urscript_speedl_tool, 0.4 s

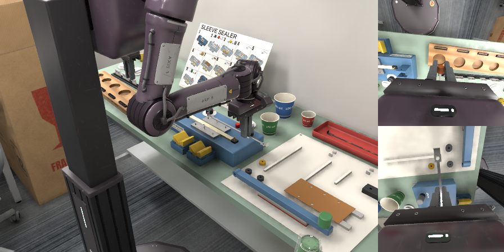R 142 665 1030, 0 100 -1, -78 0 -63, 5. L -256 589 1349, 0 100 -1, -64 0 77, 17. Base. Camera 779, -3 52 85, 100 6 0

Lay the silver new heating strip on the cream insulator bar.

speedl(in_tool([-0.132, 0.000, 0.002, 0.00, 0.00, 0.00]), a=5) # right
rq_move(254) # right
speedl(in_tool([0.000, 0.000, 0.000, 0.00, 0.00, 0.00]), a=5) # left
rq_move(255) # left
set_base([0.000, 0.000, 0.000])
